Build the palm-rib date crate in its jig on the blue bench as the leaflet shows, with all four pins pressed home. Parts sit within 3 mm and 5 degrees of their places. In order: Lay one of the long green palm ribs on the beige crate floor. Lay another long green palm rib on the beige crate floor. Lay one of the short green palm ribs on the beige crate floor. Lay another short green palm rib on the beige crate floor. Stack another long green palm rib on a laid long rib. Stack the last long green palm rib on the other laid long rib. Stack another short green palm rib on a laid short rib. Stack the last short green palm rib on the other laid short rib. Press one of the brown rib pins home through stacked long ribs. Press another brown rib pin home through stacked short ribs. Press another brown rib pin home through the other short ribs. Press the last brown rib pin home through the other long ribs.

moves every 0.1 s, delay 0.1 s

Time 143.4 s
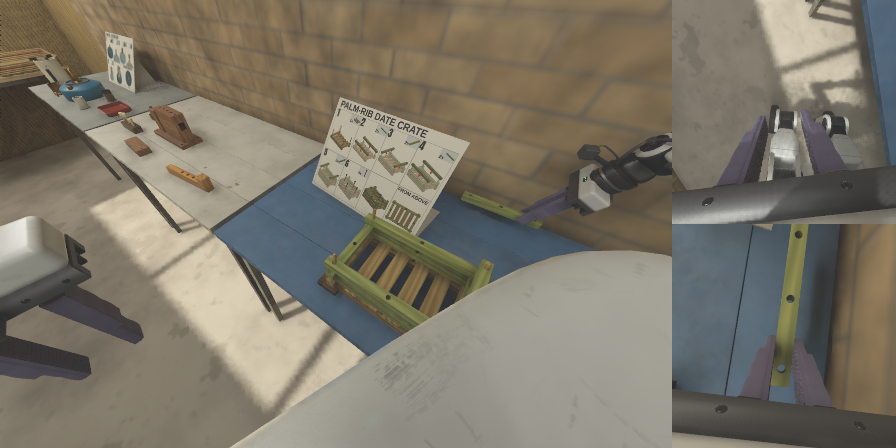C548 R633623362469591526560498580021e629530281 L433581268501600500573499569042e377524218

R489476482499488500500
R485470478499484501500
R484469476499483501500
R484471476499483501500
R483475477499483501500
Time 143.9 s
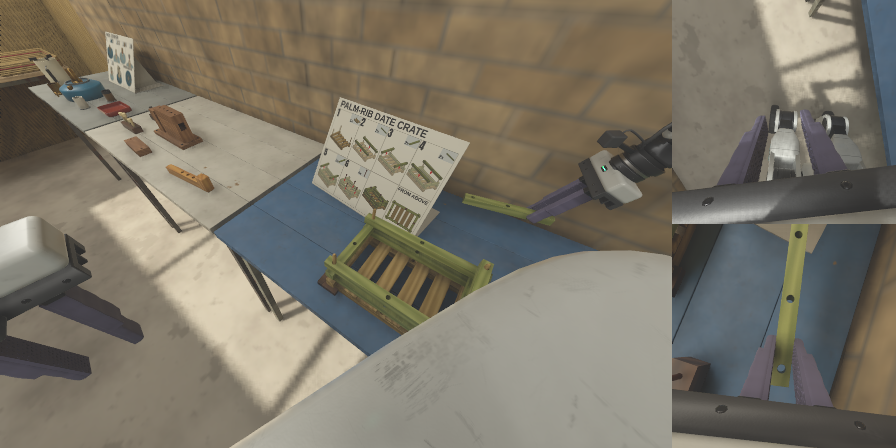C548 R626608350463592515536499593021e630521271 L433581268501600500573500569042e377524219

R482479478499483501500
R482486479499483501500
R482491480500483501500
R481494483500483501500
R479495485499483501500
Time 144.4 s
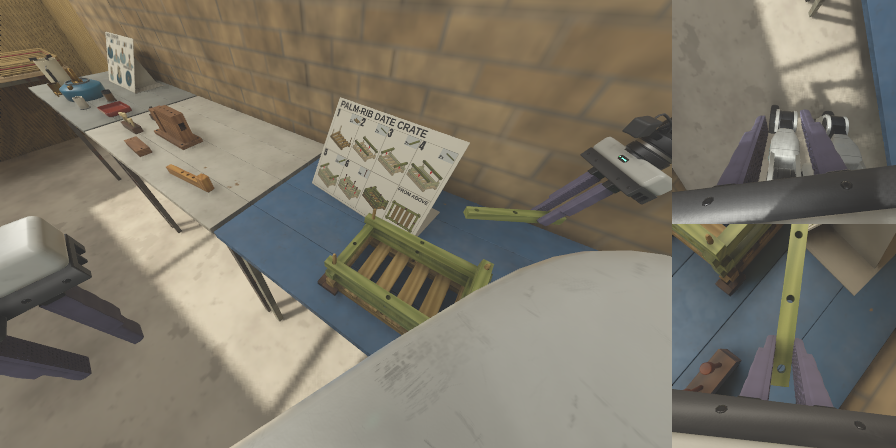C548 R616599338460592502504499600021e629518266 L433581268501600500573500569042e377524218

R474496488499483501500
R471496491500483500500
R469496493500483500500
R468497494500483501500
R466498495499483501500
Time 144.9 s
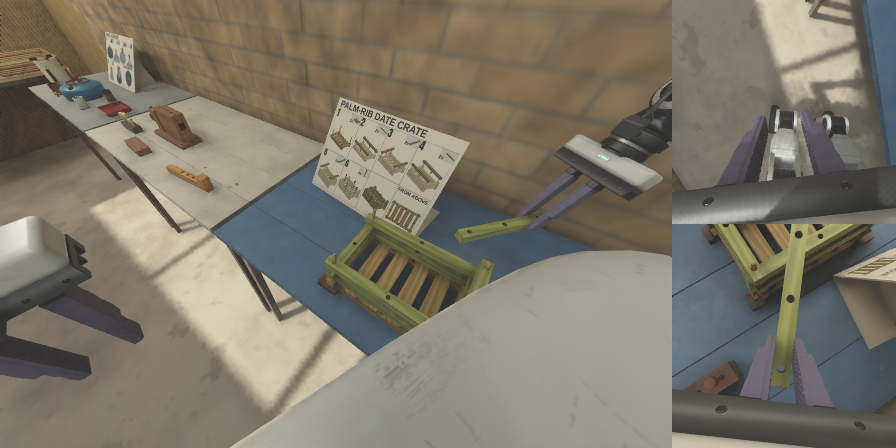C548 R602597333461592490475500597021e629517268 L433581268501600500573500569042e377524219

R463499496499483500500
R461500497500484500500
R459501498500484501500e499516521
R457500501500486501500e498521525
R456500503500487501500
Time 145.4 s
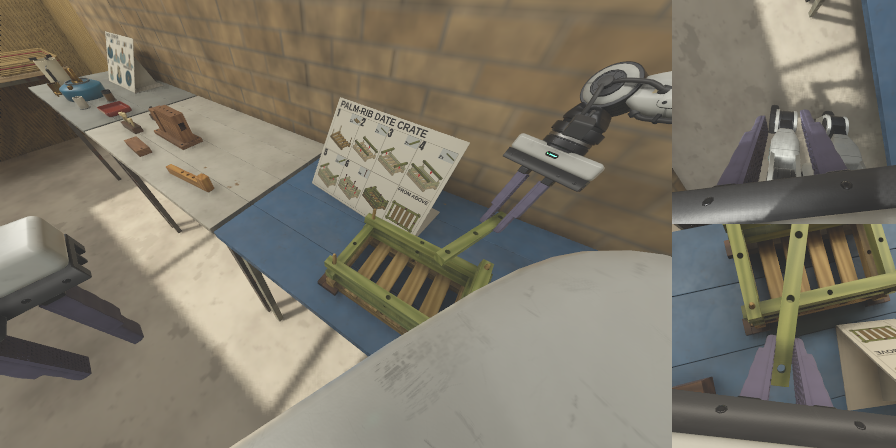C548 R582597331467591477445501584021e629523277 L433581268501600500573500569042e377524219

R457501503500488501500
R458501504500490501500
R458500506500491501500
R458500508500492501500
R459501511500493500500
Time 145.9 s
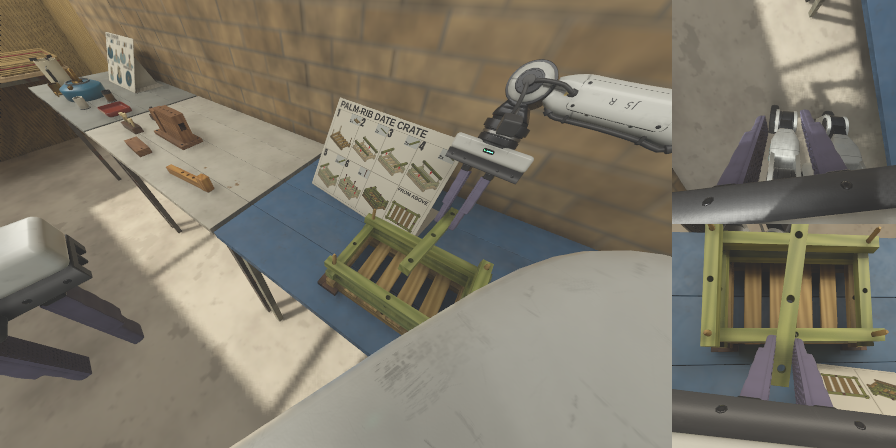C548 R558597333472591470428500569021e623538295 L433581268501600500573500569042e377524219

R459501513500494500500
R458502514500496501500
R459503515500497501500
R460505517501498500500
R461506518501498500500
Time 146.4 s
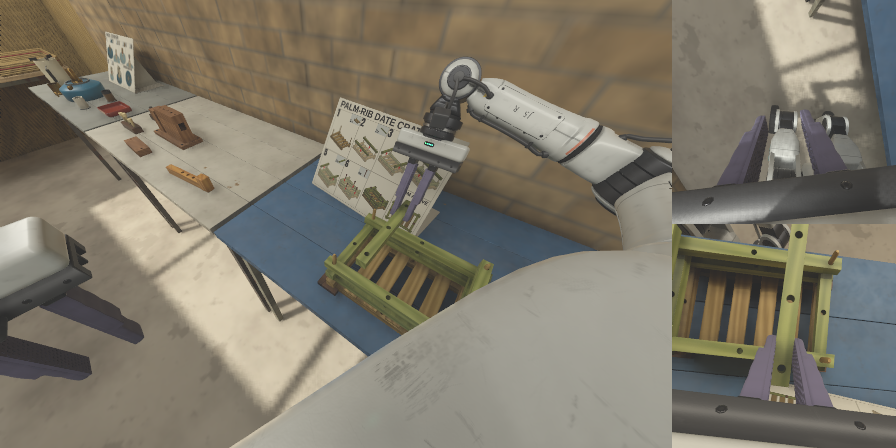C548 R533598342475591467421500561021e602557317 L433581268501600500573500569042e377524218

R469505515
R479504511
R490502506
hold
R500500500
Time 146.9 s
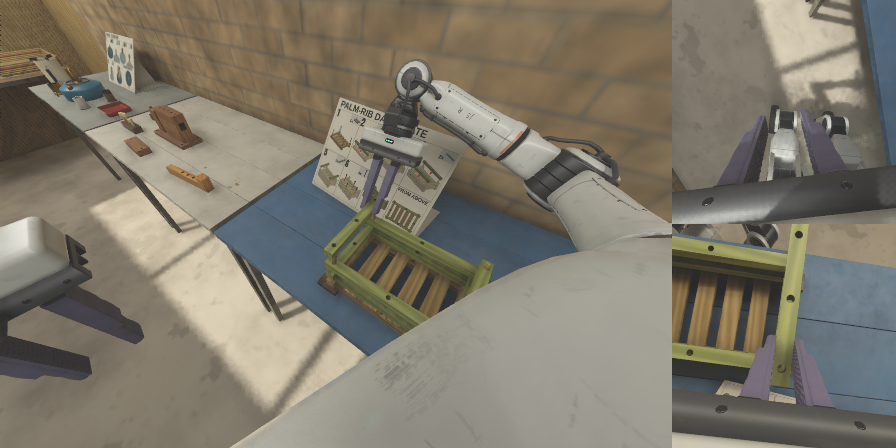C548 R521601348476591467420500560021e592560323 L433581268501600500573500569042e377524218

hold
hold
R501501499
R501502498
R501502498
R501501498
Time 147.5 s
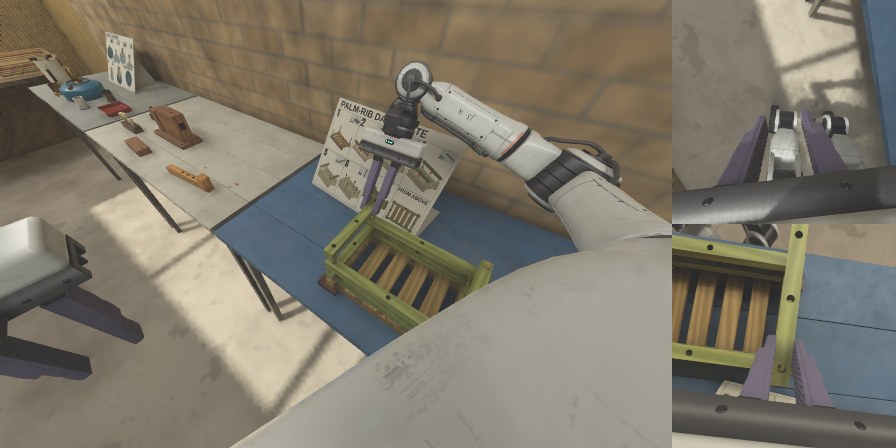C548 R521601347475591467420500560021e592560322 L433581268501600500573499569042e377524218

R500501499500499500500
hold
R500500500
hold
hold
R500502500
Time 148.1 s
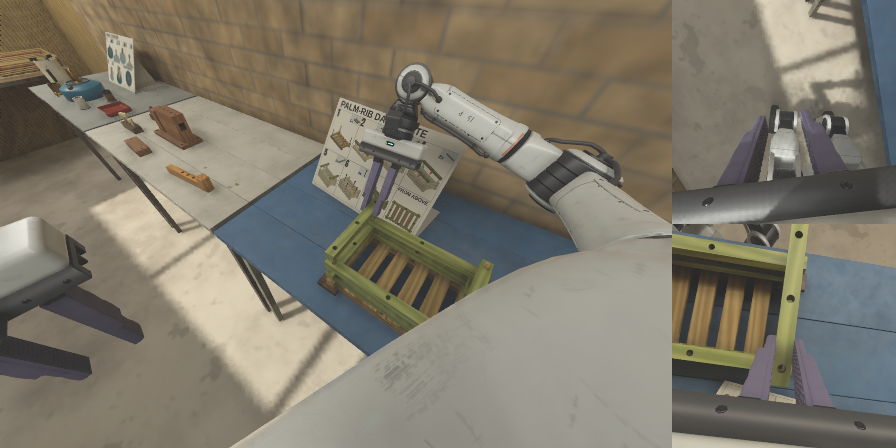C548 R521602347476591467420500560021e592560322 L433581268501600500573499569042e377524218

R500504500
R500505500
R500506500
R500506500
R501506500
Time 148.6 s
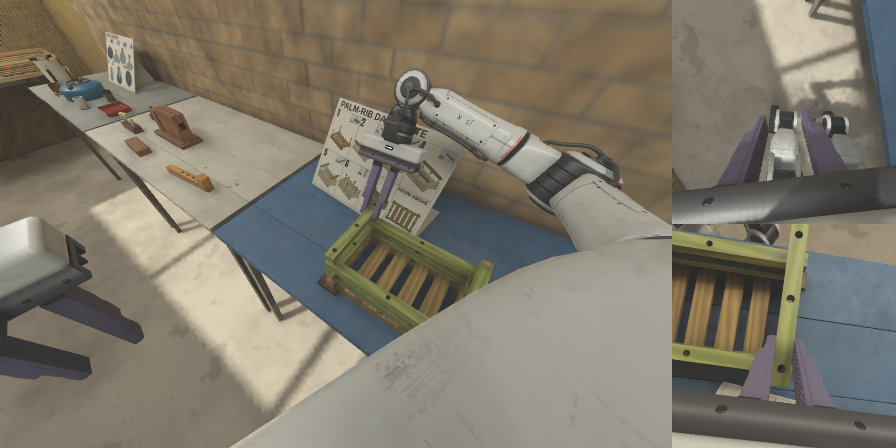C548 R521604347476591467420500560021e593561322 L433581268501600500573499569042e377524218

R501506500
R500506499500500499500
R500505499
R500505500
R500505500
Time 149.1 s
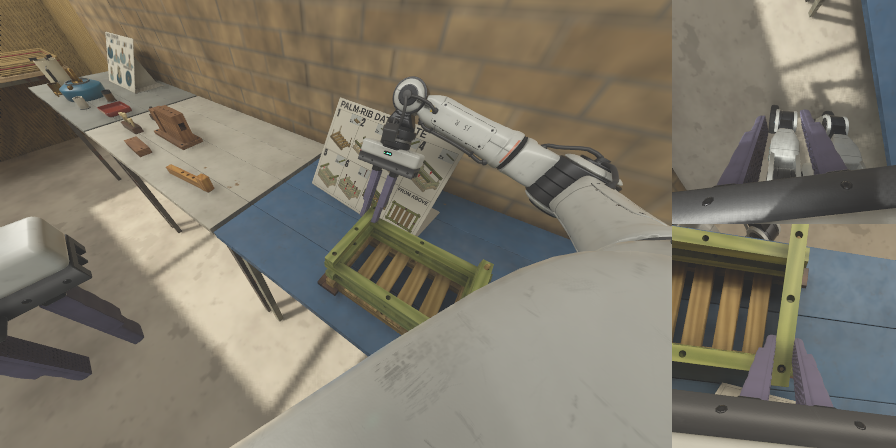C548 R521607347476591467420500560021e593562321 L433581268501600500573499569042e377524218

R500506500
R501506500
R501505500
R501505500
R501505500
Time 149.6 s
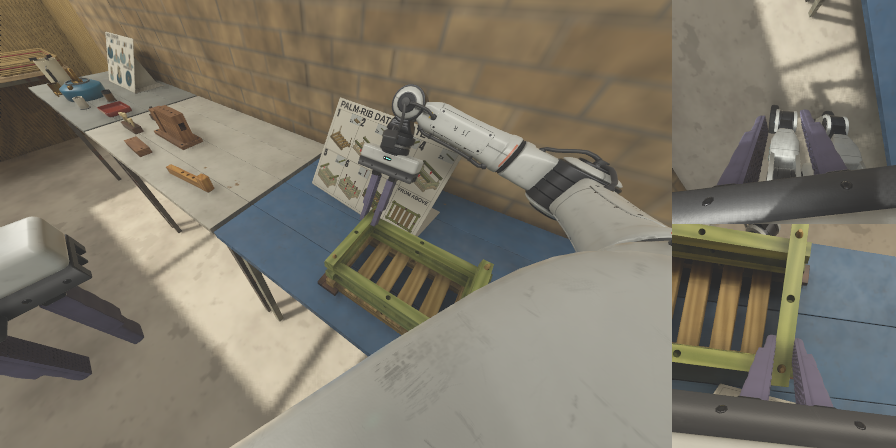C548 R521611347476591467420500560021e593563321 L433581268501600500573499569042e377524218

hold
hold
hold
R500500499500500500519
hold
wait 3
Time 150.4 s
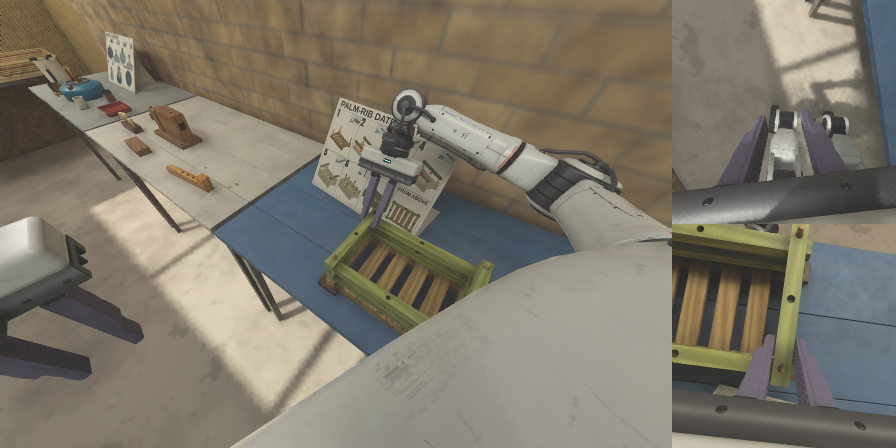C548 R521611347476591467420500560040e594563321 L433581268501600500573499569042e377524218

hold
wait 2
R500492501501500500500
R501482502502501499500
R503474503503504498500
R505471504505507497500
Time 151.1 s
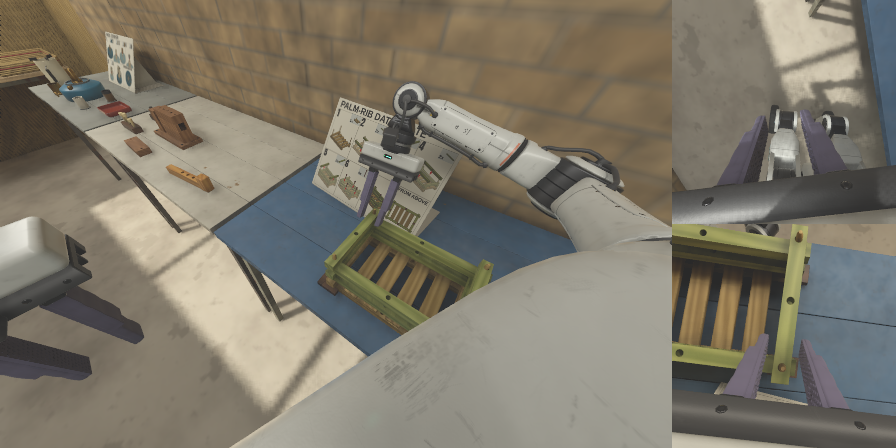C548 R522608347476592469421500561040e594562321 L433581268501600500573499569042e377524218

R508477504506509495500
R511486503505512494500
R514492503505514495500
R516494502505514495500
R517495501503514495500
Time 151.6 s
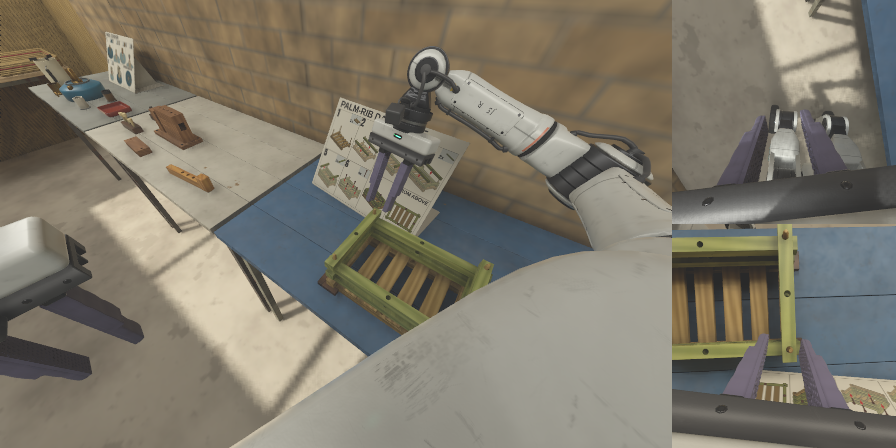C548 R528597349480597485436499577040e600555319 L433581268501600500573499569042e377524218

R516496501503515495500
R515498500503515495500
R515498498502514495500
R515498498502514495500
R516498499501515496500
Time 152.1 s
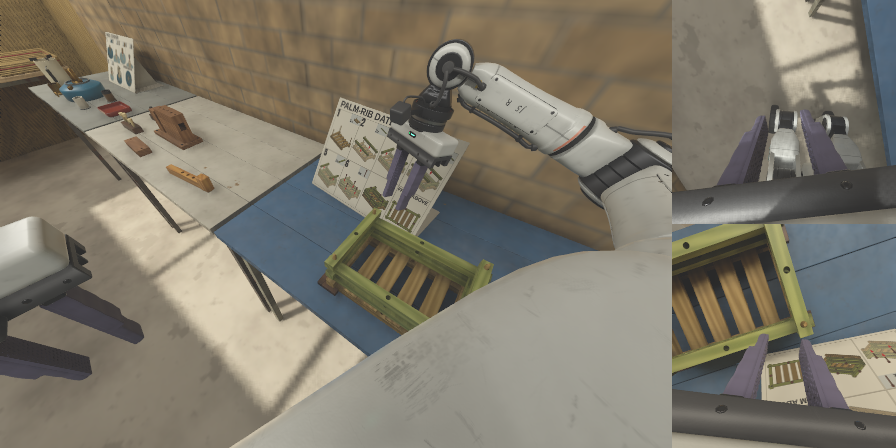C548 R535595349486599494458500591040e605553315 L433581268501600500573499569042e377524218

R517499498501515496500
R517500498501515496500
R516500498501515496500
R517499498500515495500
R517499497500515495500
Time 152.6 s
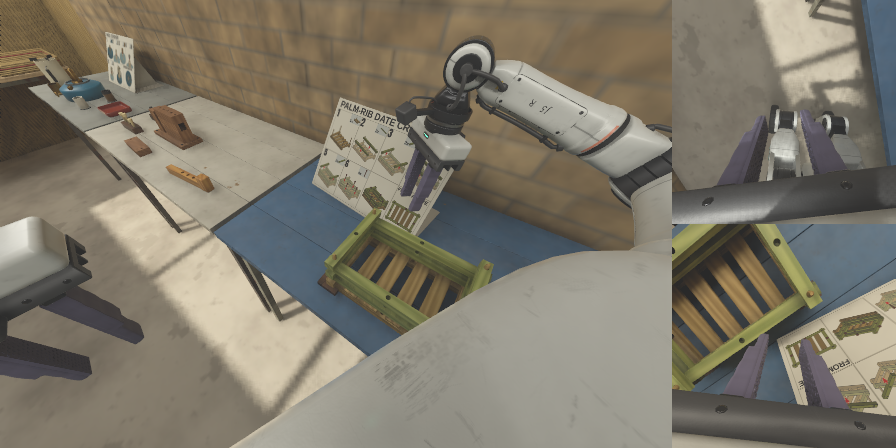C548 R545594348494600500489499599040e611549310 L433581268501600500573499569042e377524218

R516500497500515496500
R514500497500512497500
R509500498500508498500
R505500499499504499500
hold
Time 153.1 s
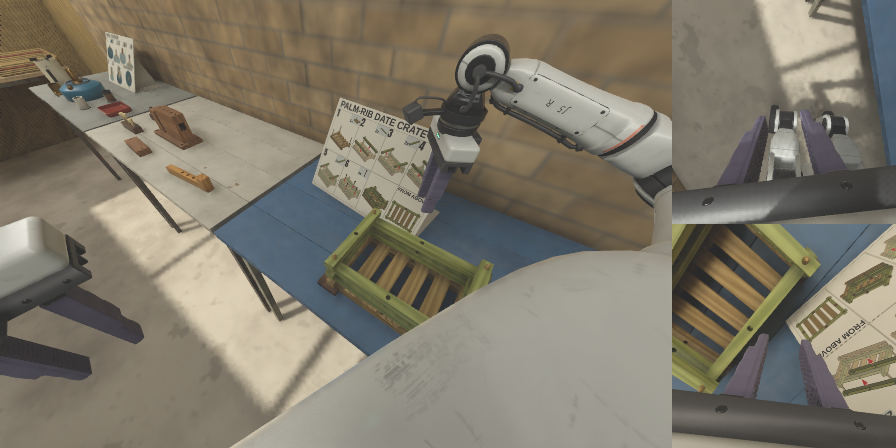C548 R552594347500600501511499599040e614547308 L433581268501600500573499569042e377524218

R500500500500500500500
hold
B500500499
B500500492
B500500480
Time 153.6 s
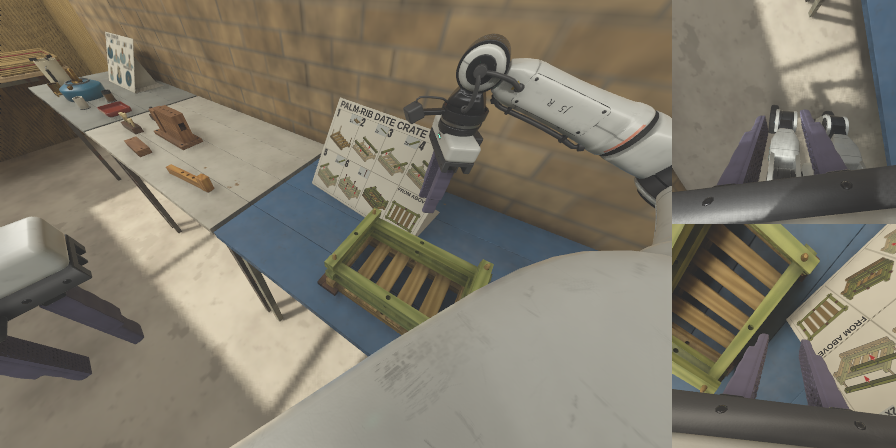C548 R553594347500600500511500599040e614547307 L433581268501600500573499569042e377524219

R501501500 B500500465
L501500501 B500500452
R501500500 B500500442
R501500500 B500500435
R501500500500501500500 B500500430
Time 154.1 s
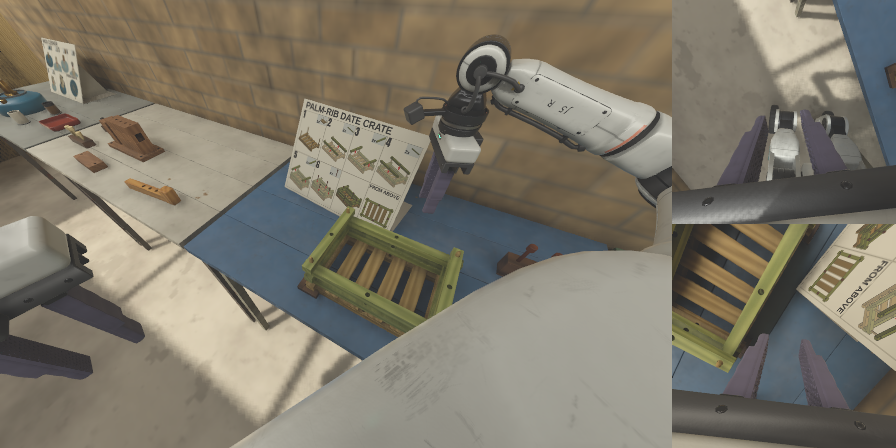C548 R553594346500600500511500599040e614547307 L433581268501600500573499569042e377524219

B500500428
B500500431
B500500436
L500500500 B500500444
B500500454
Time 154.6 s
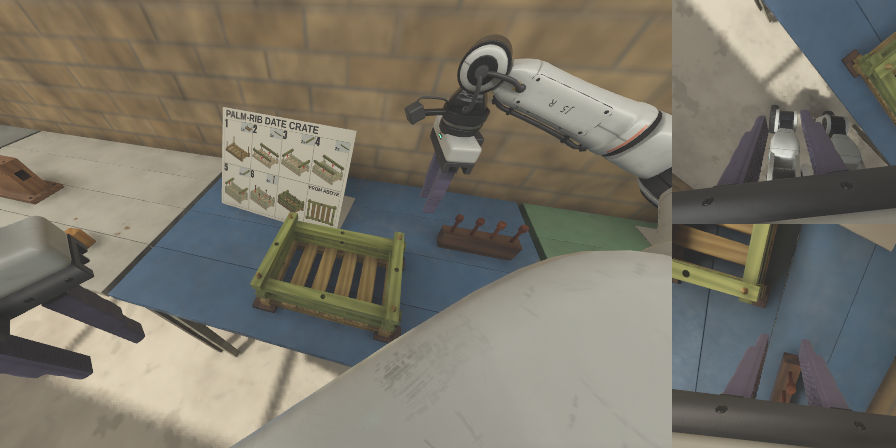C548 R553594346500600500512500599040e616547305 L433581268501600500573500569042e377524221

R499500500 B500500467
B500500481
L499500499
R498499500500499500500
hold
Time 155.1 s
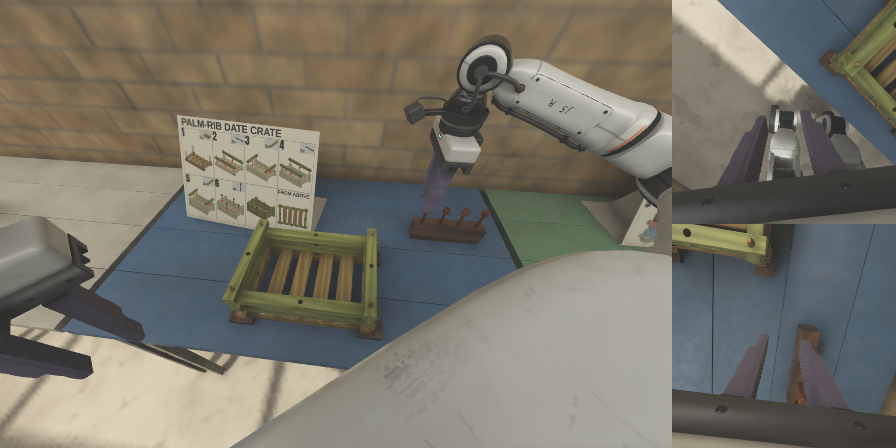C548 R553594347500600500512500599040e614547307 L433581268501600500573500569042e377524219

R500500500
hold
hold
hold
R504500504500500500496
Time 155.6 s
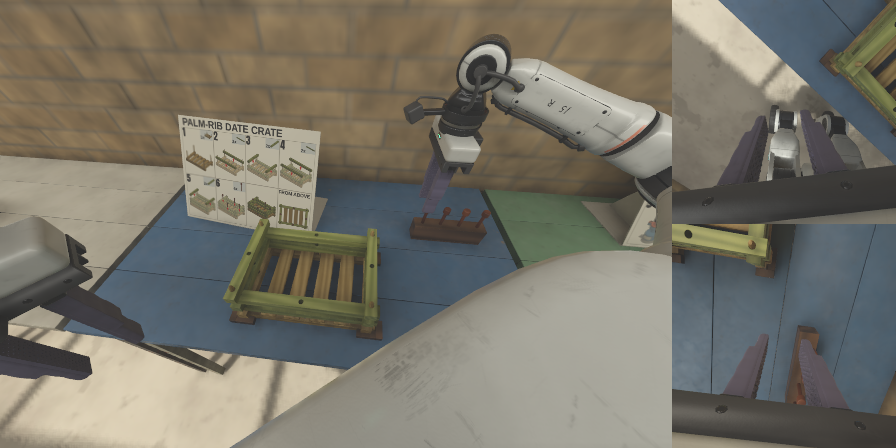C548 R553594347500600500511500599040e614547307 L433581268501600500573499569042e377524219

R508501509500500499500
R513503514
R516506518
R516509519
R514512518
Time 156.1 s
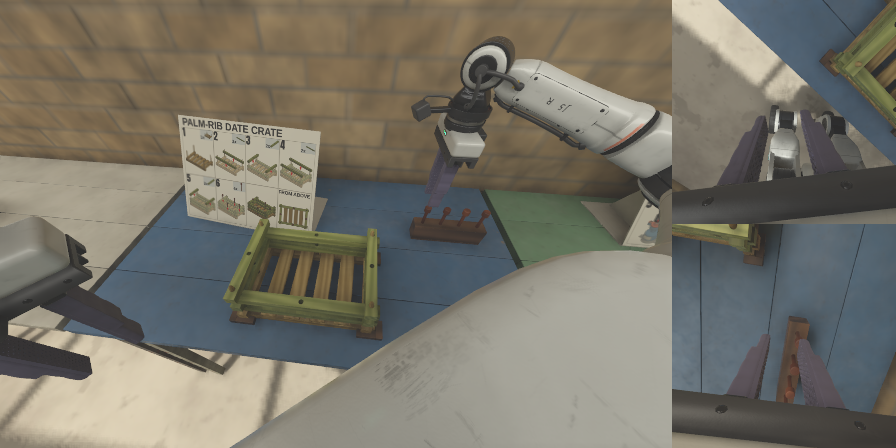C548 R559596353500600500511500599036e614547307 L433581268501600500573499569042e377524219

R510517515
R506520512501501500500
R503518508
R501514503
R500508501
